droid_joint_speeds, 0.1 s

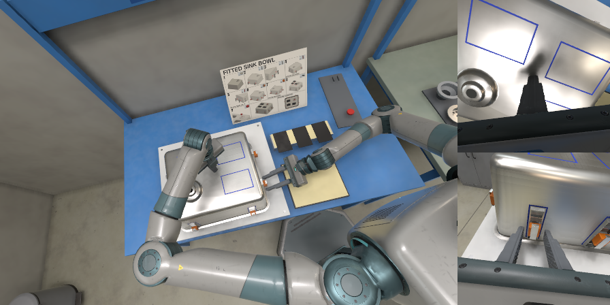R joints 46 21 -87 120 22 -45 30, 420 187 58, 23 81 -54, 96 -27 0, 44. L joints 83 60 -83 109 87 -92 63, 558 361 186, 0 0 -100, 24 -97 0, 0. Torso joints 815. Base. Camera 221 351 1018, 40 -9 -91, -49 -86 -13

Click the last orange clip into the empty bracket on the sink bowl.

[0.01, 0.08, 0.01, 0.09, 0.02, -0.01, 0.00, 0.66, 0.12, 0.06, 0.06, 0.08, 0.11, -0.13, 0.02, 1.00, 0.001, 0.000, 0.000, 0.00]
